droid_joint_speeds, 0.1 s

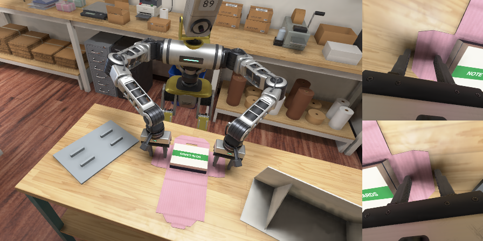R joints 101 18 -113 70 -70 72 50, 537 -83 18, 1 8 -100, -5 -100 -8, 50. L joints 95 31 -102 70 -78 80 -146, 550 185 19, -1 -8 -100, -5 -100 8, 50. Torso joints 348. Base. Camera 1106 27 750, -73 -4 -68, -11 99 7

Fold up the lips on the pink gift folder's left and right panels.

[-0.04, -0.08, 0.01, -0.07, 0.00, -0.01, 0.01, 0.55, 0.05, -0.08, -0.14, -0.03, 0.09, -0.09, 0.02, 0.54, -0.004, 0.000, 0.000, 0.00]
